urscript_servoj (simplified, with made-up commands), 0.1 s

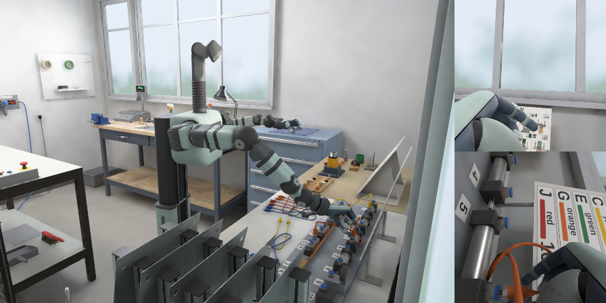R joints 102 16 15 66 -12 26 -71, 736 -234 89, 60 -32 -73, 71 63 32, 10, tips 13 23 104, 13 56 105, 6 36 62, -8 34 56. L joints 125 118 66 122 21 -12 -48, 447 381 320, 55 -72 -42, -82 -36 -45, 16, tips 13 -19 105, 13 -60 106, 5 -36 62, -8 -34 56. Torso joints 790. Base. Camera 671 -1313 632, -33 91 -25, 94 34 -1
right: servoj([1.7722, 0.2733, 0.2586, 1.1555, -0.2019, 0.4507, -1.2347])
right: rq_move(223)
right: set_thumb([0.013, 0.023, 0.104])
right: set_index([0.013, 0.056, 0.105])
right: set_middle([0.006, 0.036, 0.062])
right: set_ring([-0.008, 0.034, 0.056])
left: servoj([2.1878, 2.0628, 1.1494, 2.1293, 0.3587, -0.2062, -0.8416])
left: rq_move(203)
left: set_thumb([0.013, -0.019, 0.105])
left: set_index([0.013, -0.060, 0.106])
left: set_middle([0.005, -0.036, 0.062])
left: set_ring([-0.008, -0.034, 0.056])
set_torso([0.790])
set_base([0.000, 0.000, 0.0000])

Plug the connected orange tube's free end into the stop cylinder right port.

right: servoj([1.7718, 0.2730, 0.2589, 1.1546, -0.2013, 0.4497, -1.2344])
right: rq_move(238)
right: set_thumb([0.013, 0.028, 0.104])
right: set_index([0.014, 0.052, 0.105])
right: set_middle([0.006, 0.036, 0.063])
left: rq_move(204)
left: set_index([0.013, -0.059, 0.106])
left: set_middle([0.005, -0.036, 0.061])
left: set_ring([-0.008, -0.034, 0.055])
set_base([0.000, 0.000, -0.0002])
